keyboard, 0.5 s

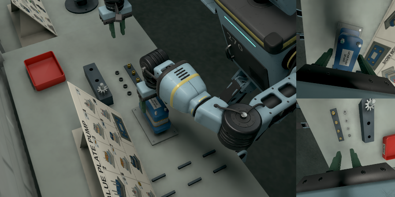R -125 788 931, 0 100 0, -89 0 -45, 28. L 13 879 654, 1 100 0, -89 0 -45, 78. Base. Camera 992, -1 79 61, 100 1 0

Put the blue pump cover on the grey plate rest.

L> w1 x30
